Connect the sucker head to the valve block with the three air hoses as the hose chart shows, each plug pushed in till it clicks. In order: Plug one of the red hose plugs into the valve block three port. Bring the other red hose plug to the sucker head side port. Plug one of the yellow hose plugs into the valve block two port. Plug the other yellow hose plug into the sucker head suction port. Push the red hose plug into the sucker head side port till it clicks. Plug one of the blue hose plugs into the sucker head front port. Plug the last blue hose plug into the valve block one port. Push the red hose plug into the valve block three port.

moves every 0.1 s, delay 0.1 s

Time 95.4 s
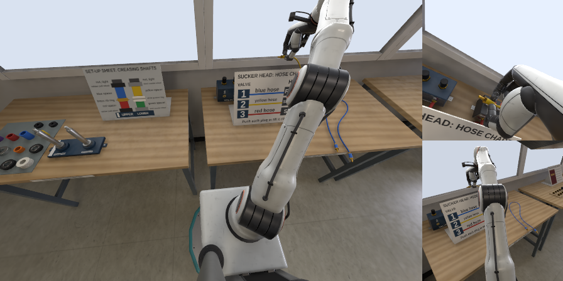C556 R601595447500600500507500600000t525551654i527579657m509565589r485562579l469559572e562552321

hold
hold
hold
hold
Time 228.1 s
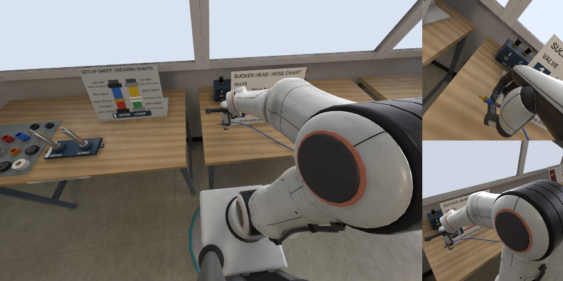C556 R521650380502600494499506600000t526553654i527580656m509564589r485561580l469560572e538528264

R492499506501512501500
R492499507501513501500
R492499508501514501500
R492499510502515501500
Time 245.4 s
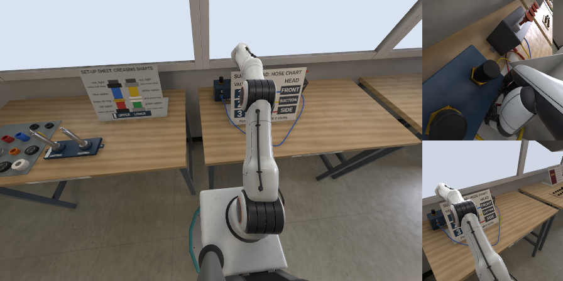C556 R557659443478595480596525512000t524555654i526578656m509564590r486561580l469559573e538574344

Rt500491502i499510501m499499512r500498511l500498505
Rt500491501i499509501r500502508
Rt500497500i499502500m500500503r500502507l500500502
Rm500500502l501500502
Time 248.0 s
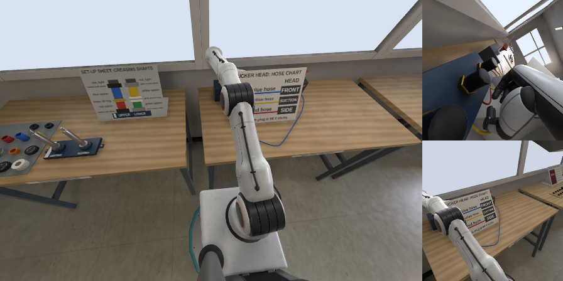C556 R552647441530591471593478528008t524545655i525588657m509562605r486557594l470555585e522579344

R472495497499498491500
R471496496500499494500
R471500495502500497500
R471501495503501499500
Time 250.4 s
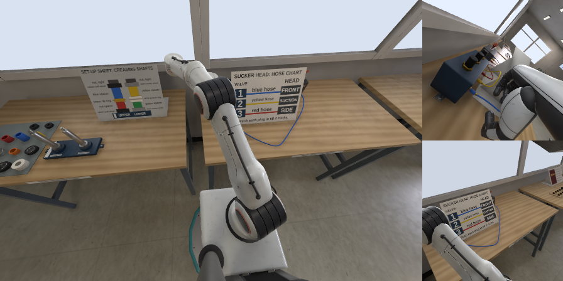C556 R505641428528596498595473518026t523533656i524600657m509562605r486557594l470555585e504564329

R487478482504502509500
R490481483504502508500
R495486487503502507500
R497489490501502505500
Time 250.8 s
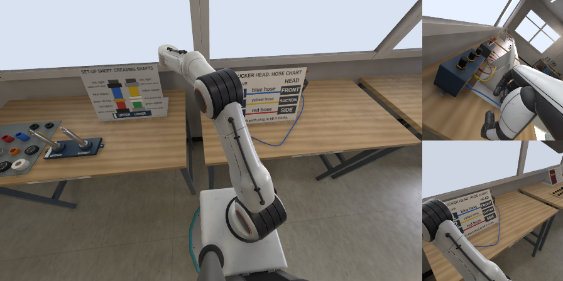C556 R499632422516599505598483513026t524533655i524600657m509562605r486557594l470555585e506554321

R499493494500501503500
hold
hold
hold
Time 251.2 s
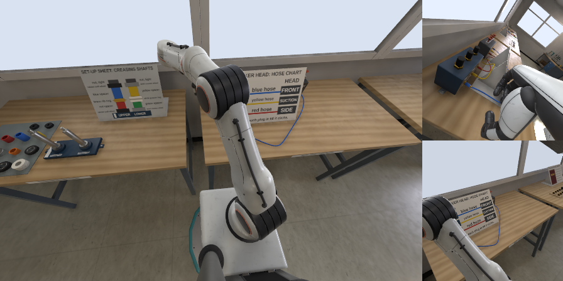C556 R497630419512599506599488512026t524533655i524600657m509562605r486557594l470555585e508551318

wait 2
R502499500
hold
R502498499
hold
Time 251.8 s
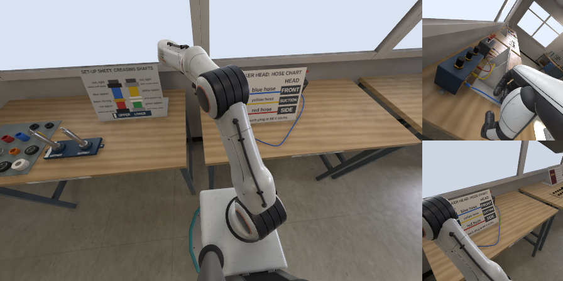C556 R497630420512599506599488512026t524533655i524600657m509562605r486557594l470555585e508551318

hold
hold
hold
hold
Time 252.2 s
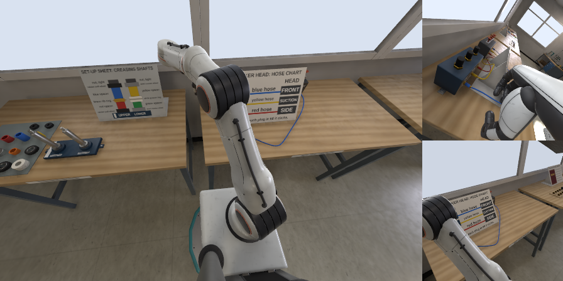C556 R497629419512599506599488512026t524533655i524600657m509562605r486557594l470555585e508551318

hold
hold
hold
hold
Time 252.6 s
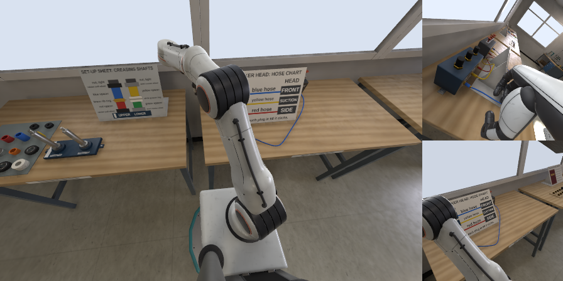C556 R497629420512599506599488512026t524533655i524600657m509562605r486557594l470555585e508551318

done
